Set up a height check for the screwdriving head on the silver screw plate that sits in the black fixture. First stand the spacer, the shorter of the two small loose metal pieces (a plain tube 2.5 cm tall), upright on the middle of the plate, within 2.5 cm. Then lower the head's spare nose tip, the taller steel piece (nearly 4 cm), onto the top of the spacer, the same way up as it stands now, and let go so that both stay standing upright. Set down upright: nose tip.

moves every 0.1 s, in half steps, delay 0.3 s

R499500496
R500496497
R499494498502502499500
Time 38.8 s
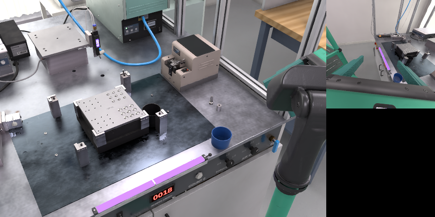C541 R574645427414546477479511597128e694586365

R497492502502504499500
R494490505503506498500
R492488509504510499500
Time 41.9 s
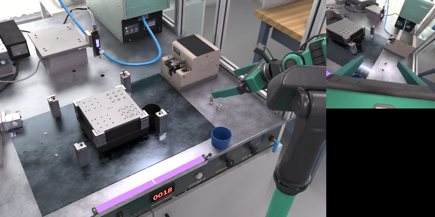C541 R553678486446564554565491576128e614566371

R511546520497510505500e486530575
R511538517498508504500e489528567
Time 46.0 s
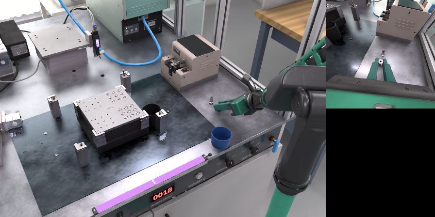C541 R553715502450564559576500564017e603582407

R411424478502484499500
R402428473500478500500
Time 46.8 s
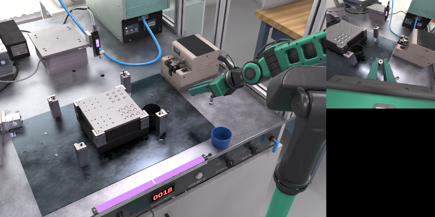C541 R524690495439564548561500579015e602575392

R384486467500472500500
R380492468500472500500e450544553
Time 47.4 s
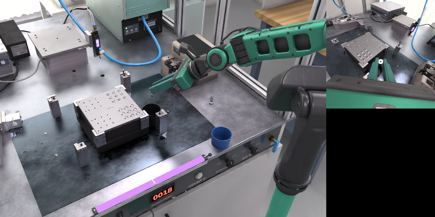C541 R489683486428564528536499593016e592581398

R398522474
R422534483
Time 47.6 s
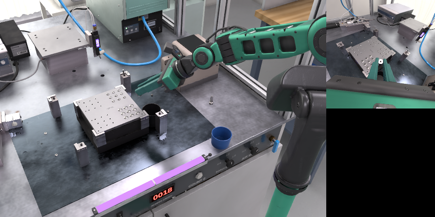C541 R477683483426564521528500596016e587584401

R453536486
R481528495
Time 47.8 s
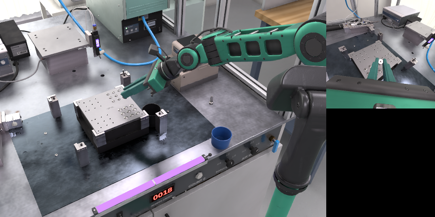C541 R465684479425564518523500597016e581588403

R492514496
hold
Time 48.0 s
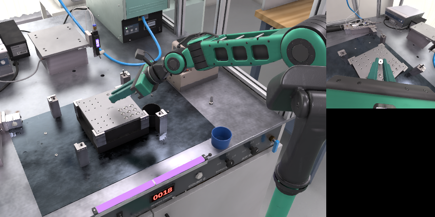C541 R456687478425564517522500598016e576592405

R500498497
hold
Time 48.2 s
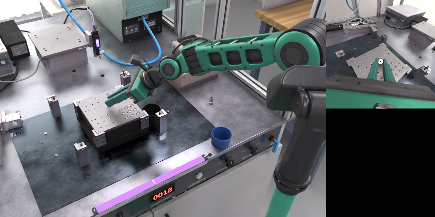C541 R454691477425563518523500597016e574594406

hold
hold
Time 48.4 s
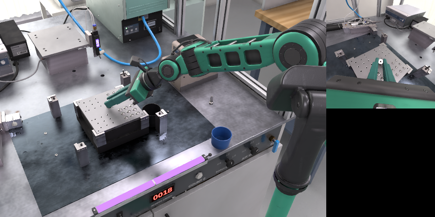C541 R453691477425563518523500597016e574595406

R499504498
R499508498499500498500
R499510498
R500508497
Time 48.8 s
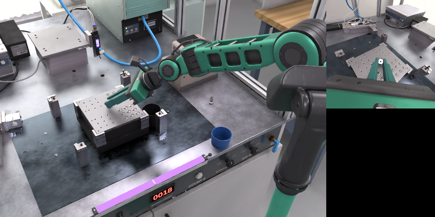C541 R454691477425563518523500597016e574594406

R500510497e490518516
R500498497e499514518
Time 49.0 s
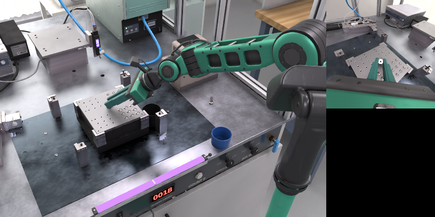C541 R453692477425564517523500597016e574595406

hold
hold
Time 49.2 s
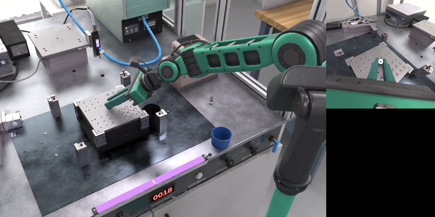C541 R453693477425564517523500597016e573595407

hold
hold
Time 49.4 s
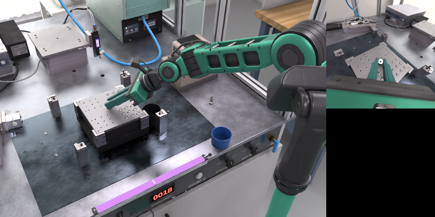C541 R453693477425563517523500597016e573595406

hold
R500498497500500500524
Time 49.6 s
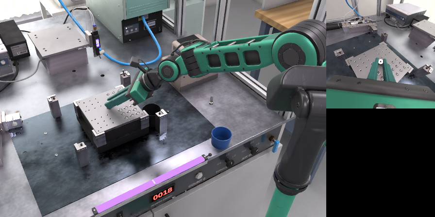C541 R453693477425564517523500597016e573595406

hold
hold
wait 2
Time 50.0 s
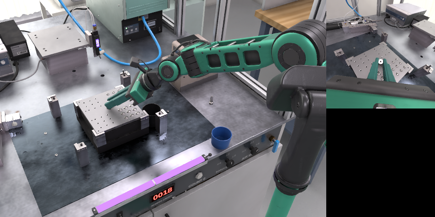C541 R454693477425564517523500597016e573595406

hold
hold
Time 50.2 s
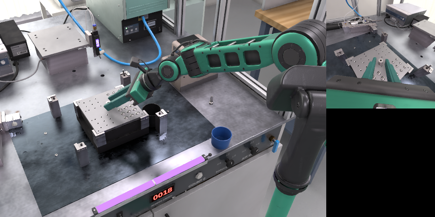C541 R454693477425564517523500597040e574595406

hold
R513482494
R531466491
R559448491
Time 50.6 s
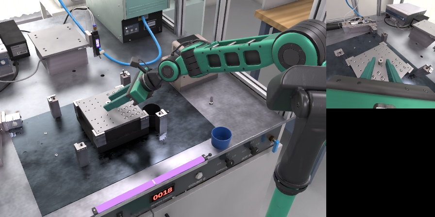C541 R454693477425564517523500597040e574595406

R582448497502502499500
R603462510502508499500
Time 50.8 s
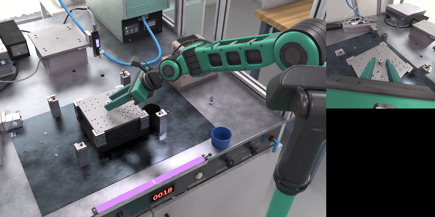C541 R455691477425564517523500597040e574594406

R607488519500512500500
R616504530498518501500
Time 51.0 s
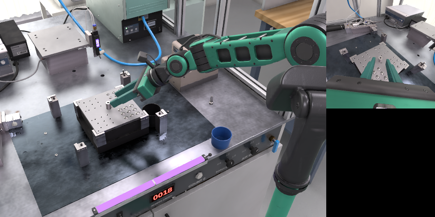C541 R462686476425564518523500597040e579590404

R615508532500522500500e539484497
R617508535500526500500e533484494
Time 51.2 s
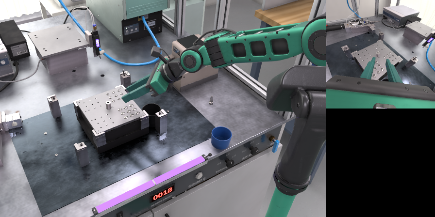C541 R473683478426564521526499596040e585585400

R616508533500528500500
R620512538500530500500
